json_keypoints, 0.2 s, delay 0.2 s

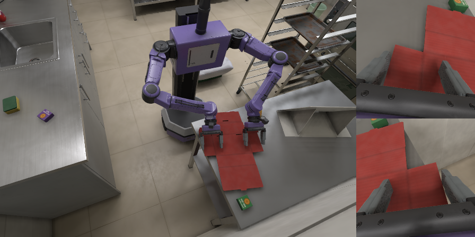R 639 -107 839, 80 -15 -58, -21 -98 -4, 94. L 688 137 842, 80 -17 -58, -18 -98 4, 94. Base. Camera 961 -439 1802, -49 18 -85, 29 96 3
{"right": {"points": [542.9, -89.0, 908.6, 651.1, -51.2, 841.4, 627.0, -162.5, 836.6]}, "left": {"points": [592.3, 156.9, 911.1, 677.9, 80.8, 843.9, 698.5, 192.8, 839.9]}, "base": [0.0, 0.0, 0.000]}

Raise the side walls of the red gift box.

{"right": {"points": [542.8, -83.4, 923.2, 650.8, -43.4, 856.9, 628.2, -154.9, 850.8]}, "left": {"points": [591.0, 151.0, 924.1, 675.2, 72.6, 857.5, 697.5, 184.3, 852.1]}}
